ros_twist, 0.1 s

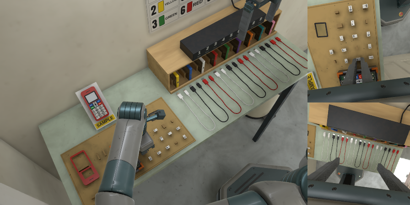R 514 -93 276, 0 0 -100, 0 -100 0, 128. L 496 431 24, 0 0 -100, -100 9 0, 13. Base. Camera 155 559 904, 46 -27 -85, -60 -80 -7

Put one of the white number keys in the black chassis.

right_twist: {linear: {x: 0.000, y: 0.000, z: 0.000}, angular: {x: 0.00, y: 0.00, z: 0.00}}
right_gripper: {position: 0.128}
left_twist: {linear: {x: 0.000, y: 0.001, z: 0.019}, angular: {x: 0.00, y: 0.00, z: 0.00}}
left_gripper: {position: 0.011}
cmd_vel: {linear: {x: 0.000, y: 0.000}, angular: {z: 0.00}}
